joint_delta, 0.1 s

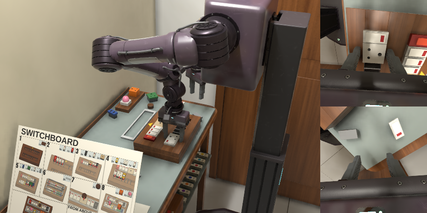R joints 77 75 -120 130 -57 -29 79, 256 -271 115, 0 0 -100, 86 -52 0, 53. L joints 80 9 -126 114 -58 -24 -78, 247 27 81, 0 -1 -100, 100 1 0, 54. Torso joints 846. Base. Camera -171 1081 935, 35 -77 -53, -91 -40 -1

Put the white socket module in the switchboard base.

L500499501500499501501462
